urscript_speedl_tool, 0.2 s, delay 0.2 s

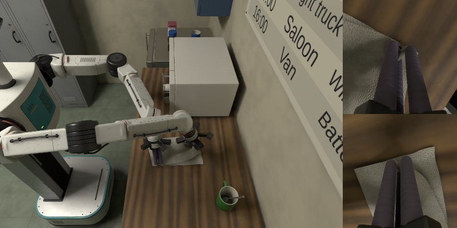R 146 927 581, 41 91 3, 51 -20 -84, 10. L -62 960 523, 11 88 -46, -73 -24 -64, 15. Camera 1842, 0 75 66, 100 0 0

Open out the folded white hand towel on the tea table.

speedl(in_tool([0.000, 0.000, 0.000, 0.00, 0.00, 0.00]), a=5) # right
rq_move(245) # right
speedl(in_tool([0.001, -0.001, -0.009, -0.03, 0.03, 0.00]), a=5) # left
rq_move(242) # left
